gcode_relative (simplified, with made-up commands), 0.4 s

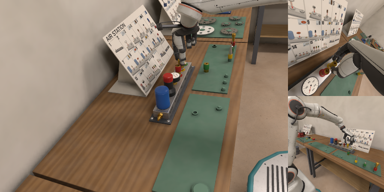R 664 -121 92, 0 -1 -100, 44 -90 0, 27, tips 21 42 176, 33 91 178, 9 91 177, -14 58 88, -30 55 82. Base. Camera 396 801 598, 38 -72 -58, -92 -37 -13

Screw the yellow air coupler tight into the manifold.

G91 G1 X0.0 Y0.0 Z0.0 A0.0 B0.0 C1.5 S27.9
M100 (ring) -1.0 -0.2 2.6
M100 (little) -0.3 -0.2 1.9
